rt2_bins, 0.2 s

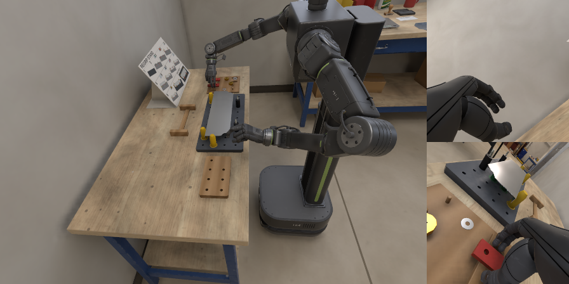R 511 -327 880, 0 0 -100, 1 100 0, 39, tips 13 13 105, 19 64 105, 5 64 105, -8 34 55, -18 32 50. L 349 305 1004, 86 1 -50, -50 0 -86, 22, tips 13 -22 104, 20 -57 105, 5 -57 105, -8 -34 55, -18 -33 50. Base. Camera 273 950 1593, 17 -72 -68, -99 -13 -11

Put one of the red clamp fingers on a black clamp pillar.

0 128 128 128 128 128 128 158 128 128 128 128 127 128 128 127 128 128 128 128 128 128 128 128 128 128 128 128 128 186 128 128 128 128 128 128 128 128 128 128 128 128 128 128 128 128 128 128
